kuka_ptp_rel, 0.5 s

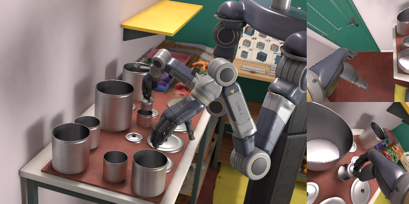R joints 38 2 2 112 -25 -92 46, 291 -475 153, -1 8 -100, -3 -100 -8, 10, tips 15 34 124, 24 60 125, 6 58 125, -10 43 56, -22 41 51. L joints 20 35 -20 121 12 -115 10, 459 202 338, 0 0 -100, -100 0 0, 96, tips 15 12 123, 21 -106 124, 4 -106 125, -13 -107 122, -28 -104 102. Torso joints 728. Base. Camera 896 1106 910, -34 -84 -42, -94 33 9

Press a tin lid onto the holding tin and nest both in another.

R: PTP_REL {A1 -1.24, A2 -0.15, A3 -1.11, A4 -0.50, A5 -0.80, A6 -0.35, A7 2.23}
R: GRIP(0.0)
